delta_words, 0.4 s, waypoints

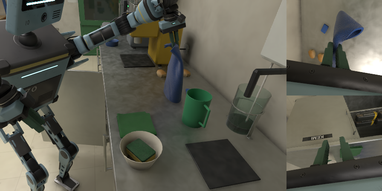R -309 437 489, 44 89 16, -33 0 94, 26. L 175 259 919, 31 95 6, -93 32 -20, 8. Camera 568, 4 52 85, 100 -8 0

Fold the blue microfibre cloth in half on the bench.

R right 0 L left 47 down 31 near 9 tipleft 1 close 3
